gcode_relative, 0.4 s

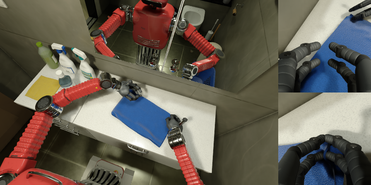R 634 -364 40, 74 4 -67, -25 -91 -33, 0, tips 18 -4 147, 18 5 148, -18 8 145, -18 -8 145. L 685 -99 116, 24 -75 -61, -95 -31 0, 14, tips 18 15 146, 18 -15 147, -18 -16 147, -18 15 147. Camera 257 -206 922, 48 11 -87, 32 -95 5

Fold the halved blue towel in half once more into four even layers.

T1 G91 G1 X-0.6 Y-1.8 Z2.6 A-7.0 B1.6 C0.1 S0.0
T1 M100 (thumb) 0.0 -31.6 15.8
T1 M100 (index) 0.0 42.3 26.2
T1 M100 (middle) 0.0 33.6 21.6
T1 M100 (ring) 0.0 -35.6 22.7
T2 G91 G1 X0.0 Y0.0 Z0.0 A0.0 B0.0 C0.0 S13.9
